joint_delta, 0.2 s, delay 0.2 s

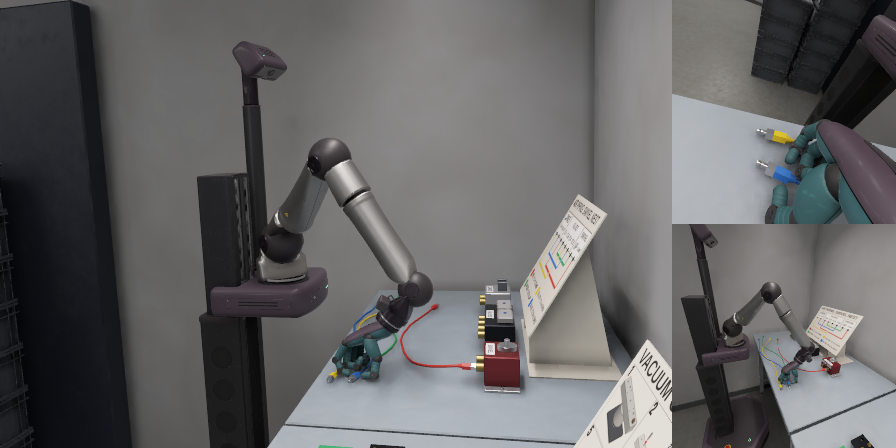R joints 45 51 14 95 143 -74 12, 319 -309 -2, -8 -29 -95, -97 26 0, 15, tips 17 26 106, 17 68 107, 6 43 74, -10 40 66, -21 40 59. Torso joints 689. Base. Camera 602 -1560 510, -24 96 -13, 97 23 -5

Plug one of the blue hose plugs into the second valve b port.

R500507498498497505502494t500504501i500496501m500500500r500499500l499500500
